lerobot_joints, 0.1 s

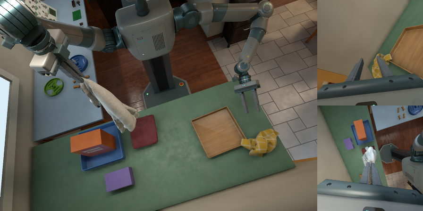R joints 158 35 -119 79 -40 114 -27, 464 -285 754, 1 0 -100, -93 38 0, 5. L joints 13 80 -41 124 -15 -36 45, 618 446 233, 94 -8 -32, -29 -66 -69, 52. Torso joints 780. Base. Camera 870 -8 1244, -40 -5 -91, 23 96 -16
{"right_j1.pos": 158.3, "right_j2.pos": 35.3, "right_j3.pos": -119.5, "right_j4.pos": 79.3, "right_j5.pos": -40.5, "right_j6.pos": 114.4, "right_j7.pos": -27.1, "right_grip.pos": 4, "left_j1.pos": 13.4, "left_j2.pos": 79.9, "left_j3.pos": -41.2, "left_j4.pos": 124.0, "left_j5.pos": -14.8, "left_j6.pos": -35.9, "left_j7.pos": 45.2, "left_grip.pos": 41, "t1.pos": 780.0, "forward.pos": 0.0, "left.pos": 0.0, "turn_left.pos": 0.0}

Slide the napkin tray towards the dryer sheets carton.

{"right_j1.pos": 158.3, "right_j2.pos": 35.4, "right_j3.pos": -119.5, "right_j4.pos": 79.6, "right_j5.pos": -40.4, "right_j6.pos": 114.3, "right_j7.pos": -27.0, "right_grip.pos": 6, "left_j1.pos": 19.6, "left_j2.pos": 75.1, "left_j3.pos": -45.4, "left_j4.pos": 123.9, "left_j5.pos": -1.2, "left_j6.pos": -43.7, "left_j7.pos": 52.2, "left_grip.pos": 41, "t1.pos": 781.4, "forward.pos": 0.1, "left.pos": 0.0, "turn_left.pos": 0.0}
